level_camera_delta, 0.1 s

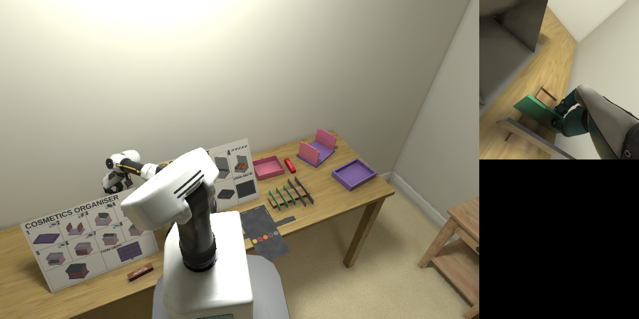R -583 1102 931, -5 99 13, -95 0 -31, 2, tips 15 36 125, 23 52 126, 6 53 125, -10 40 65, -22 39 58. Base. Camera 1981, -1 69 72, 100 2 0

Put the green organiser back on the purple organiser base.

R500497500500500500498t502520492i498493496m500495497r500500497l501500497 B500500500
